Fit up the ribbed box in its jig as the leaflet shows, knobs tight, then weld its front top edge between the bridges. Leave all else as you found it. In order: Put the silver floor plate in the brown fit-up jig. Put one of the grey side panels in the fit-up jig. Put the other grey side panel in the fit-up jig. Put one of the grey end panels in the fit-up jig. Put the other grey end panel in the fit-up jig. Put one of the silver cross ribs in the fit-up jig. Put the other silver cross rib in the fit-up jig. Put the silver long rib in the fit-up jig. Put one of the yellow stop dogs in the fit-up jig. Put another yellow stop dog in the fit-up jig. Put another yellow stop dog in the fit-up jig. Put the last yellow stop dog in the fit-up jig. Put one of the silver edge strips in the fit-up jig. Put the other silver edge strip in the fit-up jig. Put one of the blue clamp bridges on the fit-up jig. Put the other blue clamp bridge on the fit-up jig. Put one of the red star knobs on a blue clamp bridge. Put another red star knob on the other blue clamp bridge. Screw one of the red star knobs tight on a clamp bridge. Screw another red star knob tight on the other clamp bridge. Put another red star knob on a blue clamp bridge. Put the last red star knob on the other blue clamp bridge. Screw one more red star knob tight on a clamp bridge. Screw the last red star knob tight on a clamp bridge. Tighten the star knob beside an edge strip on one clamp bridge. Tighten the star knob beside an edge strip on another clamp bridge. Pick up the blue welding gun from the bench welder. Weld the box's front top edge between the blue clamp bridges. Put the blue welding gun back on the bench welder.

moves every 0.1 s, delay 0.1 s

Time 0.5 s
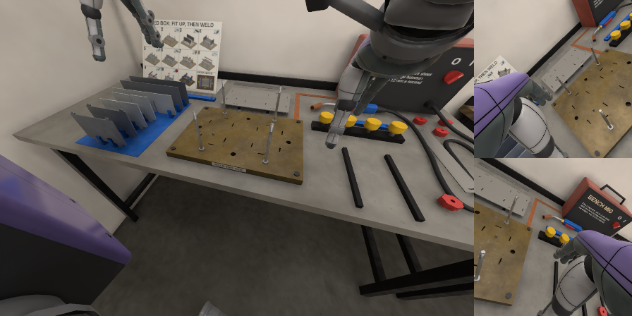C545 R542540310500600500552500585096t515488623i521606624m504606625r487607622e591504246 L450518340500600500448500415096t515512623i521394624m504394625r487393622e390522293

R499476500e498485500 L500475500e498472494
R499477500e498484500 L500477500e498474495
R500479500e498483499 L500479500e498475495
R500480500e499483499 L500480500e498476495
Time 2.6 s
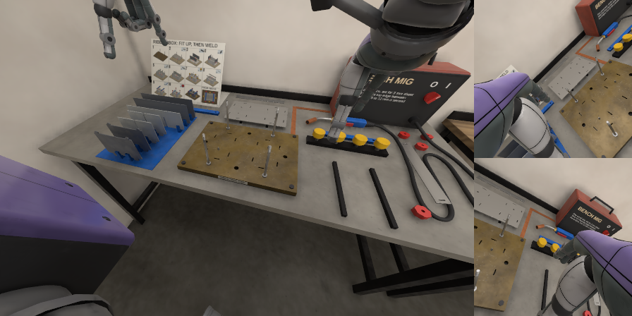C545 R544540313500600500552500585096t515488623i521606624m504606625r487607622e592509249 L452518343500600500448500415072t515512623i515395624m506456577r490460571e390516291

Lm500500499
Ri499500500m500496500
Ri497500500m500476497r500484501
Ri496500500m501449480r500456492
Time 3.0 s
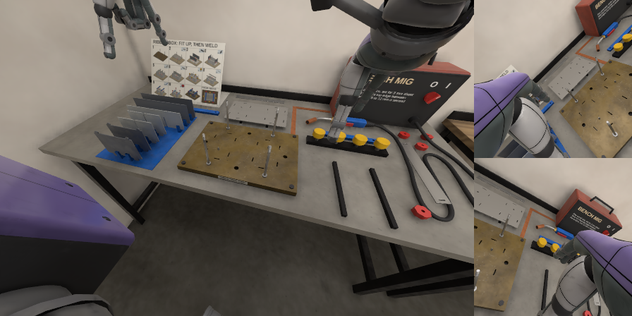C545 R544540313500600500552500585096t515488623i521606624m504606625r487607622e592509249 L452518343500600500448500415072t515512623i515395624m506457575r490460566e390516291

Ri495500500m502445456r502438465
Rm502465456r503452448
Rm501487473r503478457
Rr501496479
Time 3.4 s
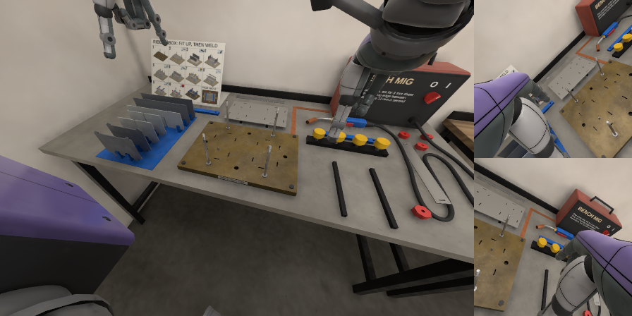C545 R544540313500600500552500585072t515488623i516605624m506546586r489543590e592509249 L452518343500600500448500415072t515512623i515395624m506457575r490460566e390516291

Rm500499495r500499493
Rr500500496
Rr500501497 B503502502
B511507508
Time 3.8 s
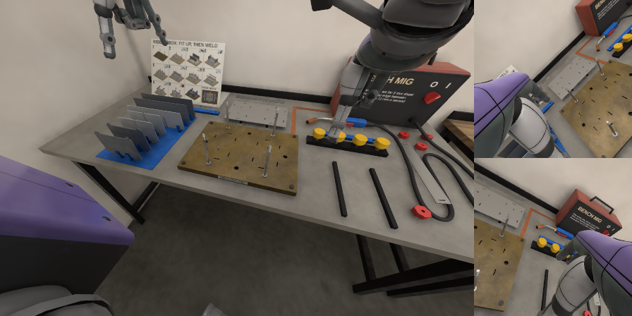C545 R544540313500600500552500585072t515488623i515605624m506544575r490539568e592509249 L452518343500600500448500415072t515512623i515395624m506457575r490460566e390516291

B522514518
B534522527
B543529534
B550534540
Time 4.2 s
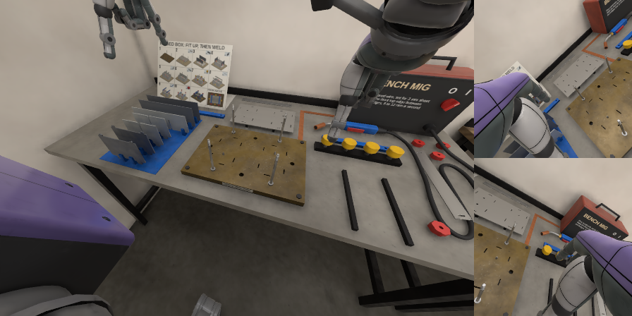C545 R544540313500600500552500585072t515488623i515605624m506544574r490540566e592509250 L452518343500600500448500415072t515512623i515395624m506457575r490460566e390516292

B554536543
B554536543
B551534541
B546531537
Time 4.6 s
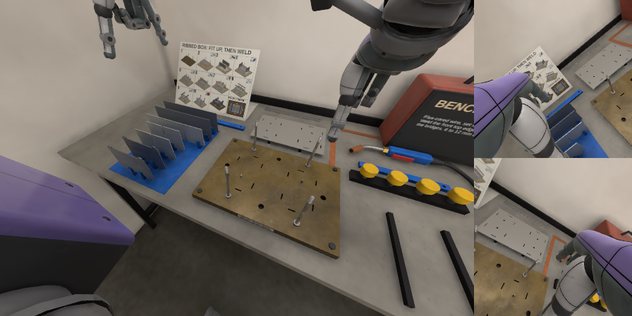C545 R544540313500600500552500585072t515488623i515605624m506544574r490540566e592509249 L452518343500600500448500415072t515512623i515395624m506457575r490460566e390516291

B538526531
B528519523
B517511514
hold
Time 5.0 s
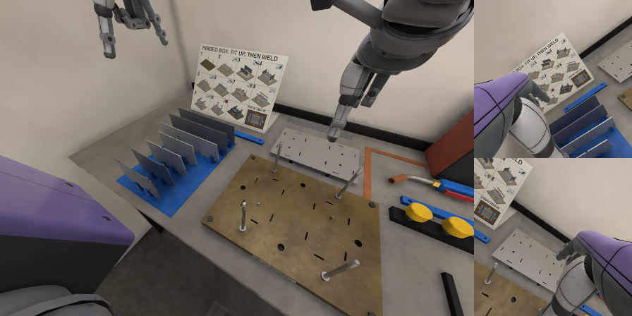C545 R544540313500600500552500585072t515488623i515605624m506544574r490540566e592508248 L452519343500600500448500415072t515512623i515395624m506457575r490460566e390516290

hold
hold
hold
hold
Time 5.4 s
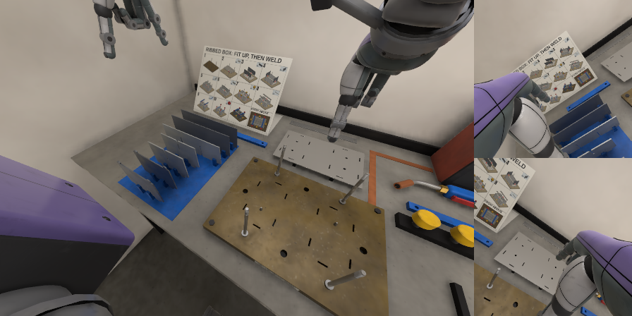C545 R544540313500600500552500585072t515488623i515605624m506544574r490540566e592509250 L452518343500600500448500415072t515512623i515395624m506457575r490460566e390516292

hold
hold
hold
hold
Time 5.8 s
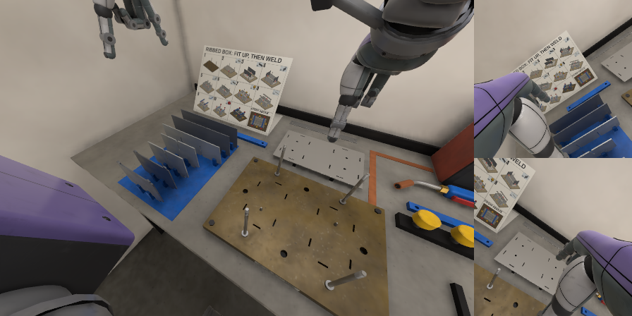C545 R544540313500600500552500585072t515488623i515605624m506544574r490540566e592509249 L452518343500600500448500415072t515512623i515395624m506457575r490460566e390516291

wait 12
L500502503499499498500
L499505506498498496500
L499509510497498494500
L499513514496497492500e499515503
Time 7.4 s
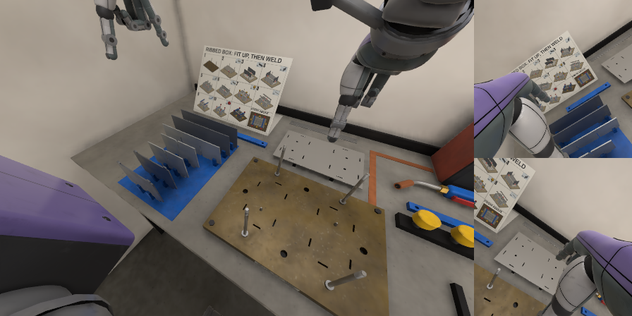C545 R544540313500600500552500585072t515488623i515605624m506544574r490540566e592509249 L452519344502600499449500414072t515512623i515395624m506457575r490460566e390517292

L501516518495496490500e500517504
L503519521495496488500
Re499500500 L507524524494496487500e505526510
L512528527492496485500e507529513
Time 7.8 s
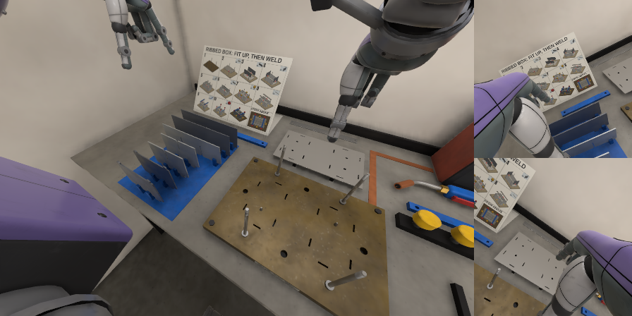C545 R544540313500600500552500585072t515488623i515605624m506544574r490540566e592509249 L453525351516598492453501412072t515512623i515395624m506457575r490460566e390524294

L519530528492497485500e511529515
L527533529491497486500e517528520
L535532528492498487500e521527521
L542532526492499488500e524522522
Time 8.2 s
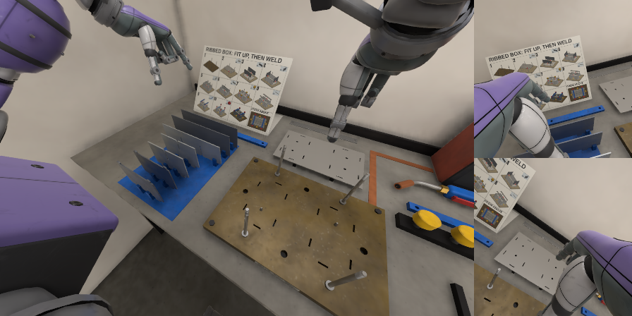C545 R544540313500600500552500585072t515488623i515605624m506544574r490540566e592509249 L461538362537591482457499410072t515512623i515395624m506457575r490460566e395536300

L550533524492500490500e528519523
L556531522494501492500e532516524
L562527518495501494500e535511524
L565524514496502496500e537506523
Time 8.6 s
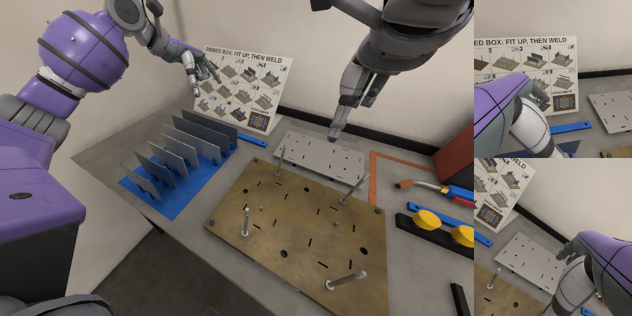C545 R544540313500600500552500585072t515488623i515605624m506544574r490540566e592509249 L481550371549582472456495410072t515512623i515395624m506457575r490460566e407544310

L565520510498503498500e538500522
L562516506500503499500e536495519
L559512504502502501500e535490517
L555509503504502503500e535488515
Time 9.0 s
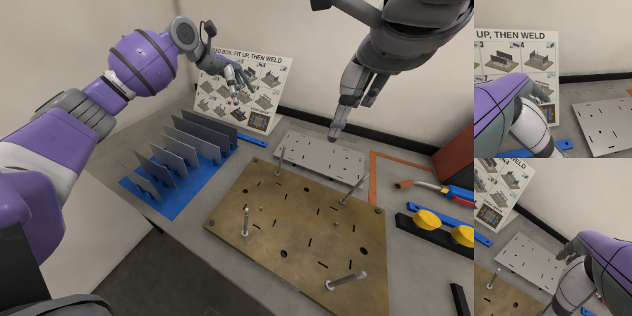C545 R544540313500600500552500585072t515488623i515605624m506544574r490540566e592509249 L508559376551579466452493412072t515512623i515395624m506457575r490460566e423545320

L549506502505502503500e532486512
L541504501505502503500e528486509
L534502501506501504500e525485507
L527501501506501504500e521488505
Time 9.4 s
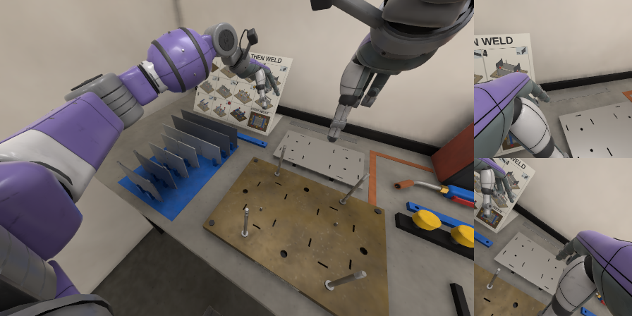C545 R544540313500600500552500585072t515488623i515605624m506544574r490540566e592509249 L529561377546583469449496414072t515512623i515395624m506457575r490460566e437539325

L523499501505501503500e517489503
L516500502504500502500e512491502
L510499501503500501500e508491502
L504499500e503496501
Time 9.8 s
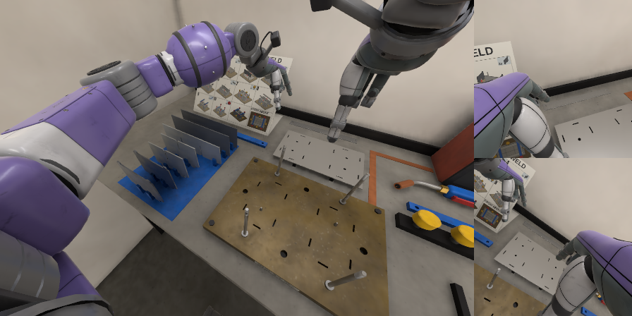C545 R544540313500600500552500585072t515488623i515605624m506544574r490540566e592509249 L538562377541587474448499414072t515512623i515395624m506457575r490460566e445534327

hold
L500500500
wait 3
R499501500500500501500
R496503499499501504500
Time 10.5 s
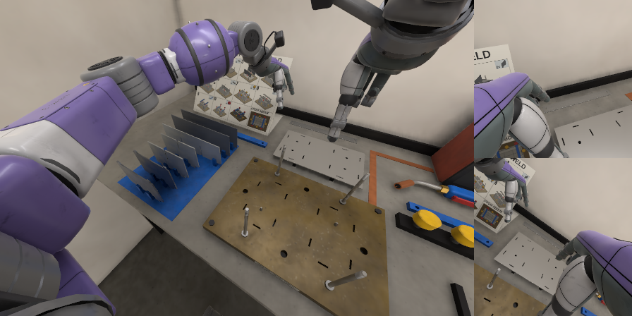C545 R544540313500600500552500585072t515488623i515605624m506544574r490540566e592508249 L539561377541588475448500414072t515512623i515395624m506457575r490460566e445533327

R493505498498502509500e504502497
R489507497498502514500e504502496
R485508497497504518500e506504495
R480508495495506523500e507507495
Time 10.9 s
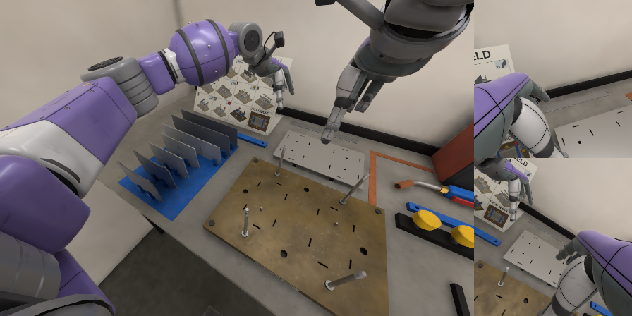C545 R541542313489599498553508584072t515488623i515605624m506544574r490540566e593509248 L540562377541588475448500414072t515512623i515395624m506457575r490460566e445533327

R476505494494508528500e508506493
R473503493492510533500e510508491
R471498492490513537500e510510491
R470491492487516541500e511509489
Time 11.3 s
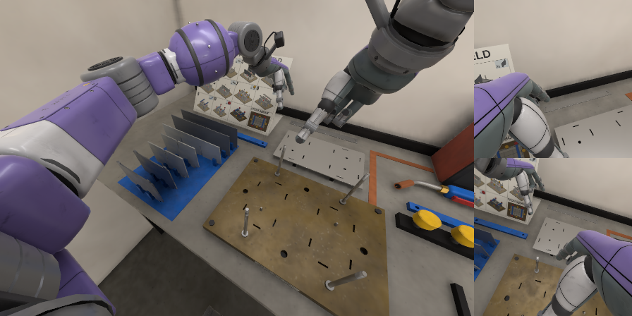C545 R530544310452587494554535576072t515488623i515605624m506544574r490540566e596512246 L539562377541588475448500414072t515512623i515395624m506457575r490460566e445533327

R470483494484519545500e512512488
R474473497481522548500e511513488
R480465502477525551500e512513486 Le500502500
R489456507473527553500e513513485
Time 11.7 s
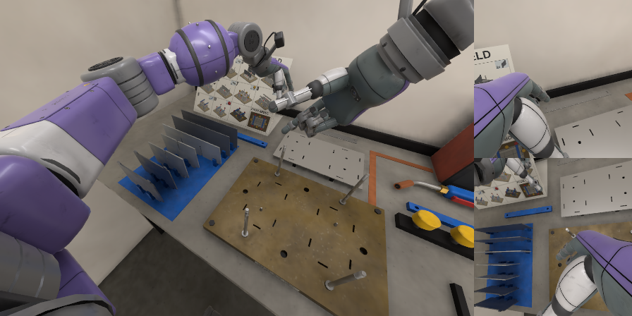C545 R516536308409542499535578551072t515488623i515605624m506544574r490540566e600516241 L539562377541588475448500414072t515512623i515395624m506457575r490460566e445533327

R502450514469528556500e512513484
R516450521465529558500e512516483
R532452528461529560500e512515481
R547459532459528561500e511513480
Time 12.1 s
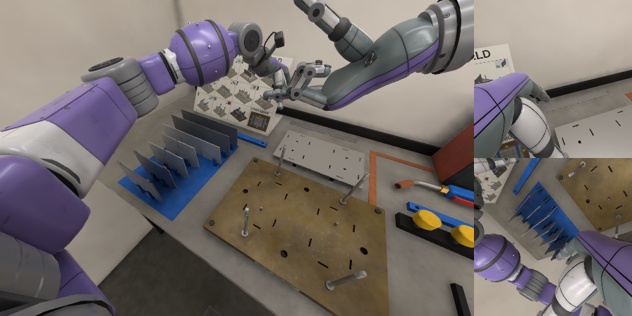C545 R516514315410474535475596508072t515488623i515605624m506544574r490540566e605521235 L539561377541588475448500414072t515512623i515395624m506457575r490460566e445533327

R563468536457528563500e510513480
R575481537456527565500e510516479
R582497534458525565500e509515479
R589507532461525565500e507514482
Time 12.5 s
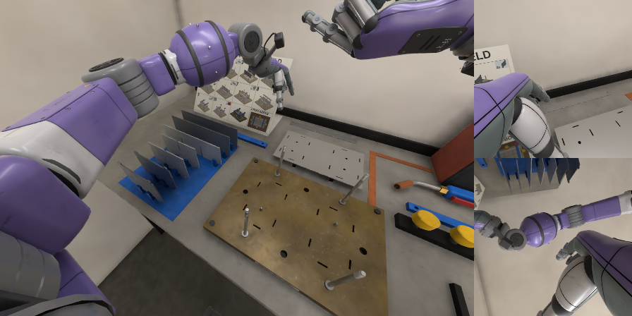C545 R542500331471456585408538488072t515488623i515605624m506544574r490540566e609527227 L540562378541588475448500414072t515512623i515395624m506457575r490460566e446534327

R593513533466527563500
R596520534469529563500
R590529529472529560500
R582542520473528559500e496516511
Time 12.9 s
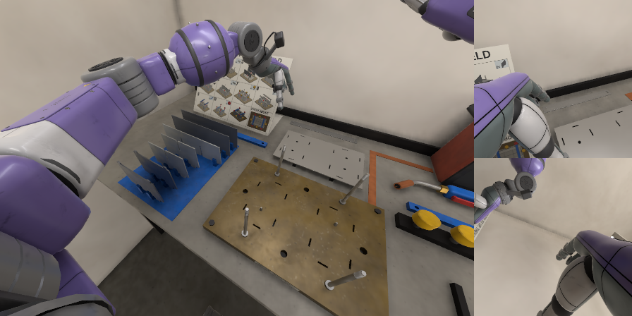C545 R581506345527506596416453526072t515488623i515605624m506544574r490540566e611531223 L539562377541588475448500414072t515512623i515395624m506457575r490460566e445533327

R567551509474526555500e496516510
R552559501474523553500e496514509
R536557494476520549500e496511508
R522556490477517545500e496511507
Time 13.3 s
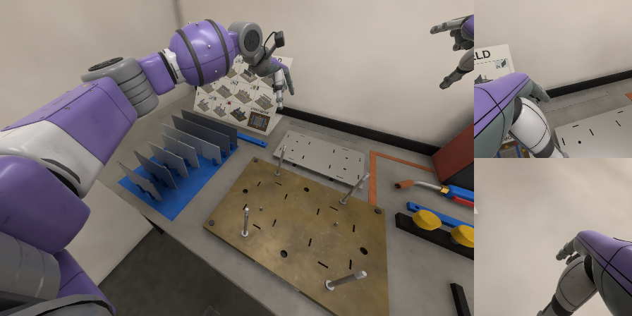C545 R610528348529565571486430570072t515488623i515605624m506544574r490540566e609536227 L539561377541588475448500414072t515512623i515395624m506457575r490460566e445533327

R511550487478514541500e496509507
R502543485480511536500
R497535484482509532500
R494529485485507527500
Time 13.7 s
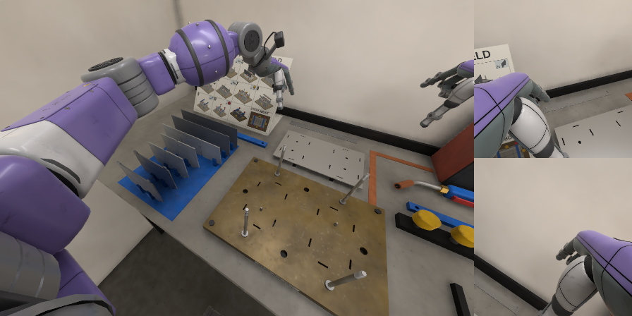C545 R615550342493590543536462585072t515488623i515605624m506544574r490540566e608540229 L539562377541588475448500414072t515512623i515395624m506457575r490460566e445533327

R492522488487505523500
R492517490490503518500
R494511493492502513500
R497506495495501507500
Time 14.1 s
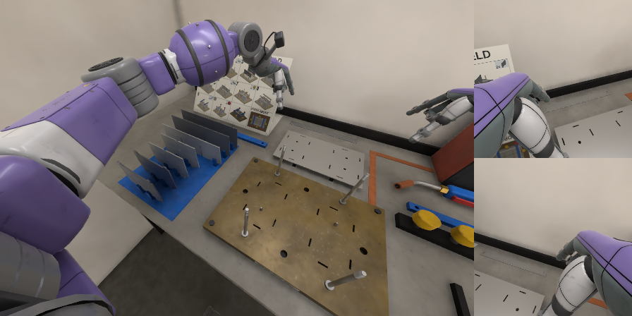C545 R610560337464589528551493586072t515488623i515605624m506544574r490540566e607542230 L539562377541588475448500414072t515512623i515395624m506457575r490460566e446533327

hold
hold
R500500500500500500500
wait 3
R500512500 L500512500
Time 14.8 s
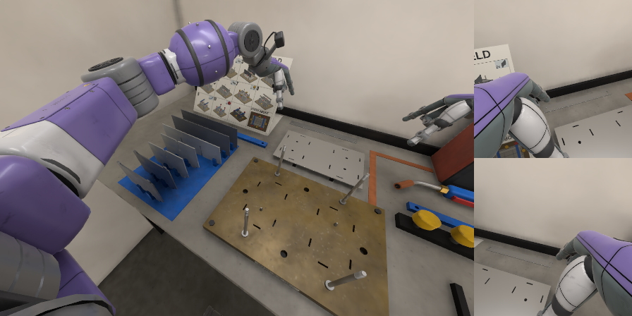C545 R609562335459588525552500586072t515488623i515605624m506544574r490540566e607542231 L539562377541588475448500414072t515512623i515395624m506457575r490460566e446533327

R501525500 L500525500
R501539500 L500539500
R500544500 L500544501
R500550499 L500550500
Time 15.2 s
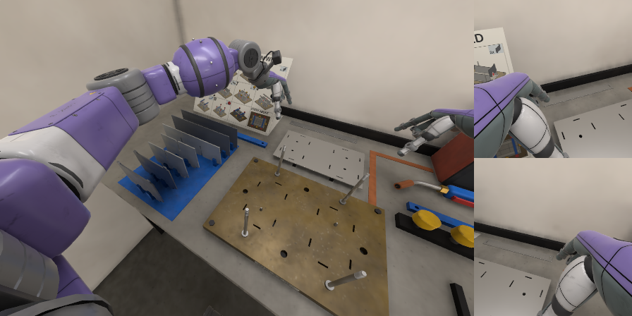C545 R610573335459588524552500586072t515488623i515605624m506544574r490540566e606546230 L540573377541588475448500414072t515512623i515395624m506457575r490460566e445538327

R500549500 L500549500e501518498
R500541500 L500541500
R500532500 L499531500
R500517500 L500518500
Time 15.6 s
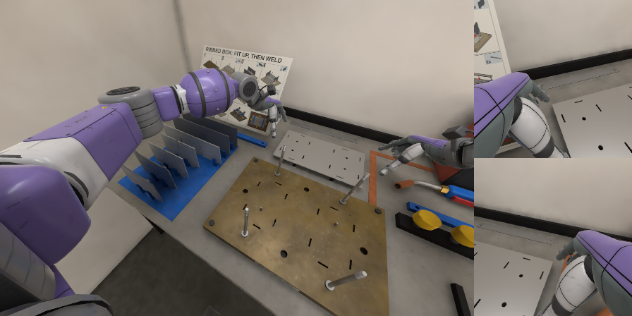C545 R610591335459588525552500586072t515488623i515605624m506544574r490540566e605555228 L539591377541588475448500414072t515512623i515395624m506457575r490460566e445545326

R499506500
L500501500
R500500500
L500500500500500501500
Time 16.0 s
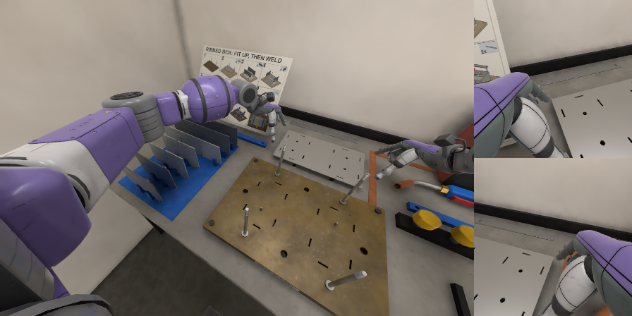C545 R609594335459588525552500586072t515488623i515605624m506544574r490540566e604557228 L539594377541588475448500414072t515512623i515395624m506457575r490460566e446547325

hold
R500500500
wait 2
R500506501 L500507500
R499512501 L501515500
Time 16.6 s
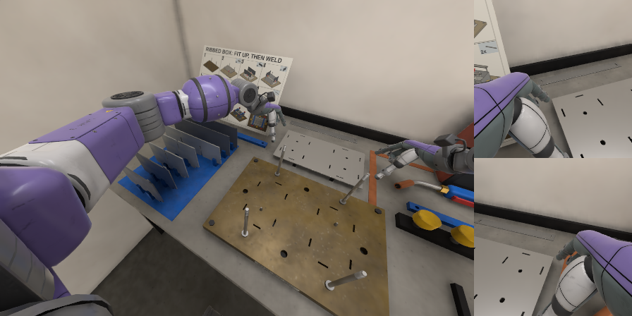C545 R609594335459588525552500586072t515488623i515605624m506544574r490540566e604557228 L539594378541588475448500414072t515512623i515395624m506457575r490460566e446547325

R498518502 L501523500
R498520502 L502524499
R498520502 L501522499
R498517502 L502515499
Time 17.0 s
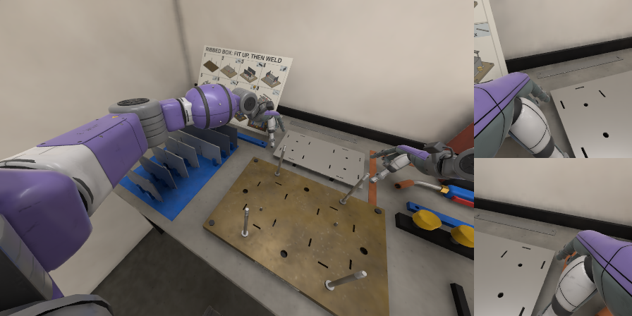C545 R609600336459588525552500586072t515488623i515605624m506544574r490540566e602560229 L540602377541588475448500414072t515512623i515395624m506457575r490460566e447551325

R498512502 L503508499
R498509501 L504504498
R497505501 L503501498
R496503502
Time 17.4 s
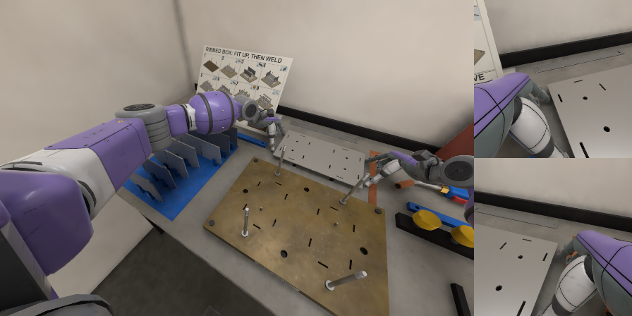C545 R608606336459588525552500586072t515488623i515605624m506544574r490540566e601562230 L541606377541588475448500414072t515512623i515395624m506457575r490460566e449553324

hold
hold
hold
hold
R498499501 L502500499
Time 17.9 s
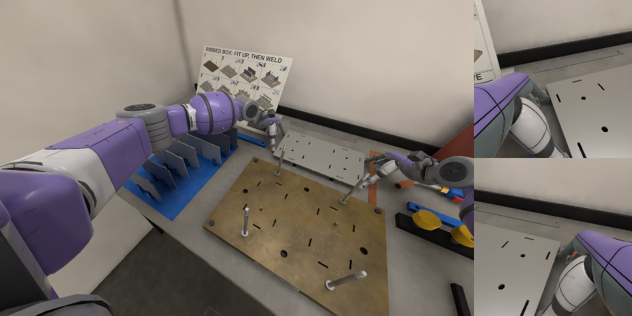C545 R607607337459588525552500586072t515488623i515605624m506544574r490540566e601563230 L541606377541588475448500414072t515512623i515395624m506457575r490460566e449553324

R496499503 L504500498
R494500504 L506500497
R493500504 L507500496
R493500504 L507500496
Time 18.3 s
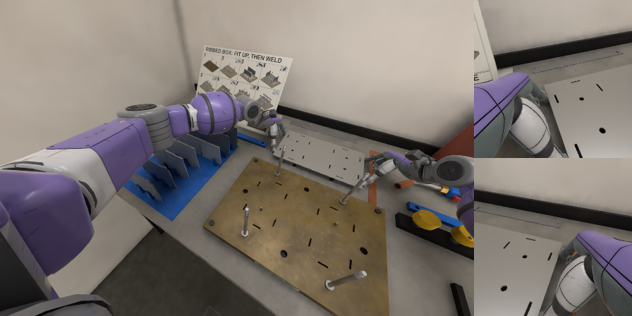C545 R606607338459588525552500585072t512487623i514605623m506544574r490540566e600563231 L542606376540588475448500414072t513513623i514395623m506457575r490460566e450553324

R493500504t504501500 L506500496t504500500i502500500
Rt506501501i504500501 Lt506499501
Rt507501501i505500501 L506500496t507499501i504500501
R494500503t509501501i506500501 Lt508499501i505500501
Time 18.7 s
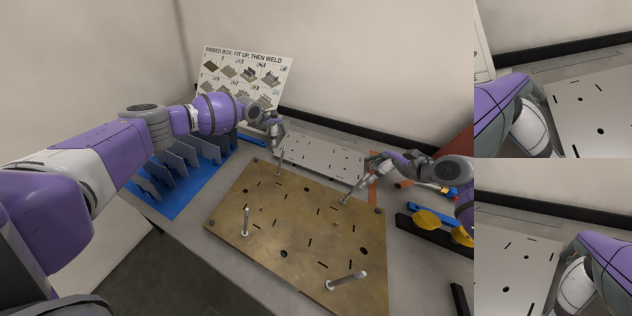C545 R606607338459588525552500585072t510487622i512606623m506544574r490540566e600563231 L543606376540588475449499414072t511513622i512395623m506457575r490460566e450553324

Lt509499501
Rt510501501i507499501 Lt510499501i506501501
Rt511502501 Li506501501
R493499504i507499501 Lt510498501i506501501
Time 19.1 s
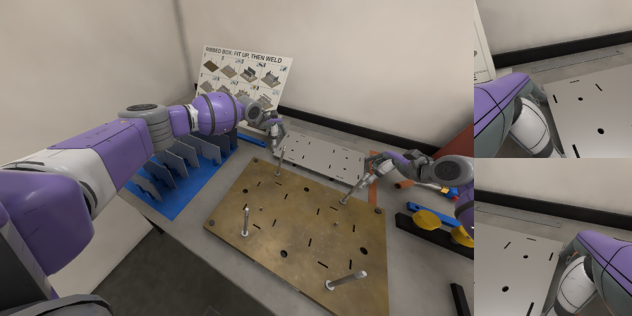C545 R606607338459588525552500585072t512487622i513606623m506544574r490540566e600563231 L543606376540588475449499414073t511513622i513394623m506457575r490460566e450553324

Rt511502501 Lt511498501i506501501
Rt511502501 Lt511498501
R492497504t511502501i506499501 L506497496t511498501i506501501
R493495504t512502501i507499501 L507495496t512498501
